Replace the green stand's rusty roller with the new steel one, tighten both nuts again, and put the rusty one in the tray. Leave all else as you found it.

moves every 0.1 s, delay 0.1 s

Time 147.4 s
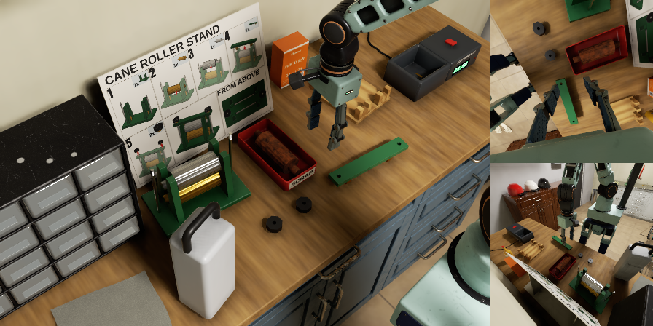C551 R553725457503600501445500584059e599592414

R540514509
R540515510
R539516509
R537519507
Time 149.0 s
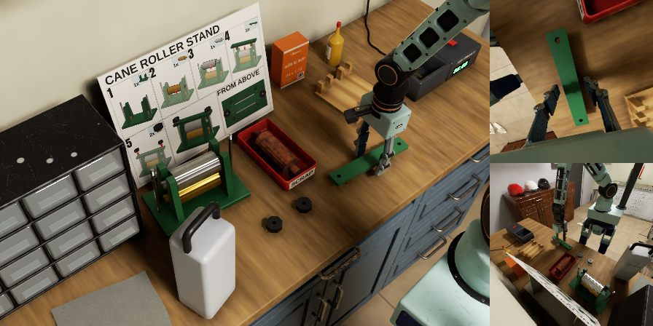C551 R580754463503600501445501584059e606605429

R500500500
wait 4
R500500500500501500460
R500500500500501500460
R500500500500500500460
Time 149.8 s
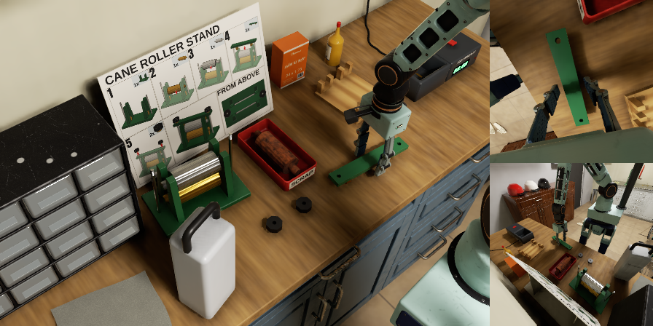C551 R580754463503600501446501584057e606605429

R500500500500500500460
R500500500500500500460
hold
hold
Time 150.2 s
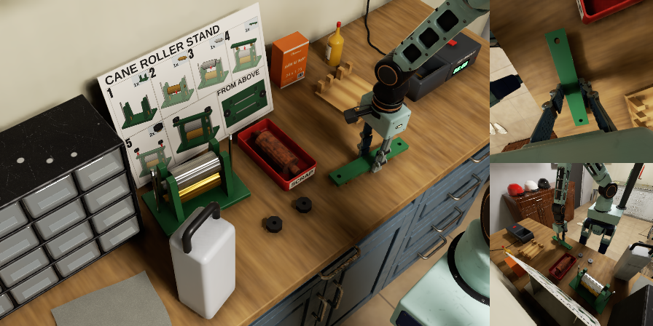C551 R580754463503600501446501584035e606605429

hold
R500498500
R500496500
R500492500
R500489499
R500483500
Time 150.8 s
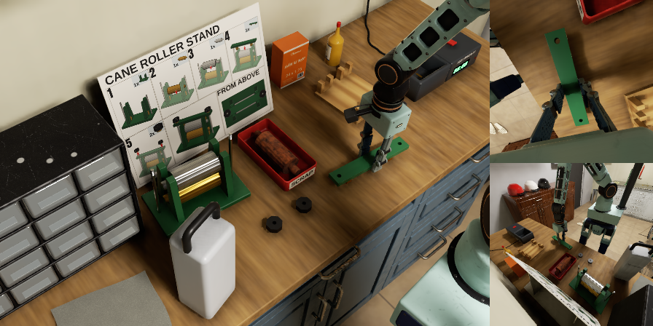C551 R580751463503600501446501584035e606603428

R499475501
R498467500
R496465498
R488467496
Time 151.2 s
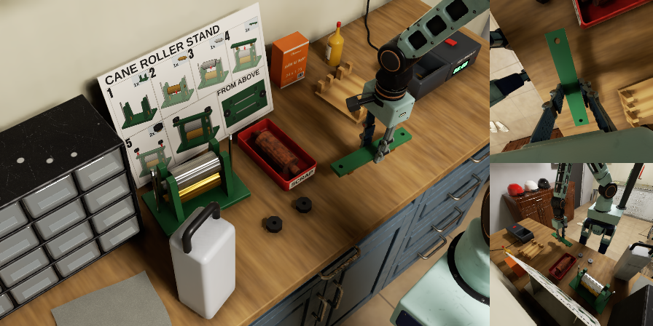C551 R579741463503600501446500584035e609596420

R480472494
R473478492
R469483491
R468484491
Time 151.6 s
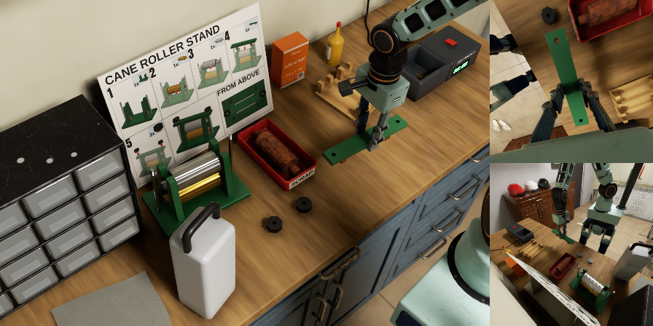C551 R569729459503600501446501584035e605592414

R467484491
R466485491
R466485491
R466485491
